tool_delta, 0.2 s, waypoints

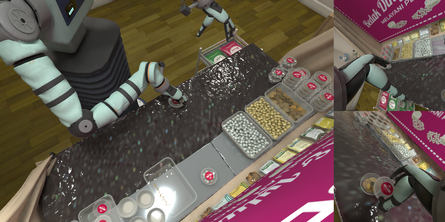R 40 738 455, 9 98 15, 86 0 -51, 39, tips 13 4 98, 13 74 99, 6 37 56. L 153 457 529, 0 100 0, -98 0 19, 81, tips 13 10 103, 18 -89 104, 3 -89 105. Camera 775, 0 88 48, 100 0 0

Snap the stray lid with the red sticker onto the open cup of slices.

R500500500500500500485t500503501i500497500m500500500 L500500500500500500500
